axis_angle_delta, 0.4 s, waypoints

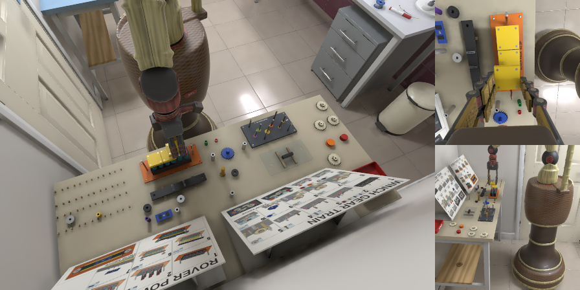R 455 -198 125, 0 -1 -100, -97 24 0, 45. Base. Camera 812 -298 774, -38 29 -88, 57 82 2

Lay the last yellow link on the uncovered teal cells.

position: -0.2 2.2 -2.4; rotation: 0.38 -0.09 0.92 1.5; gripper: 3.5
base: 0.0 0.0 0.0
